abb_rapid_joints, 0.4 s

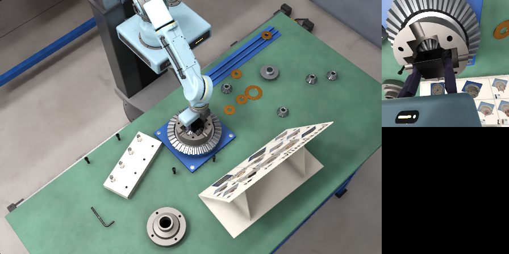R joints 37 36 24 93 -34 63 -25, 562 -201 101, 0 0 -100, 0 100 0, 45. Torso joints 487. Base. Camera 1175 -712 1453, -39 30 -87, 66 75 -4
MoveAbsJ [37.4,36.3,23.6,93.4,-34.3,63.2,-24.9], vmax, fine, tool0;
g_MoveTo 45.3;
Set_torso [487.1];
Set_base [0.0,0.0,0.0];

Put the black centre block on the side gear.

MoveAbsJ [37.3,36.4,23.4,93.4,-34.4,63.0,-24.7], vmax, fine, tool0;
g_MoveTo 35.5;
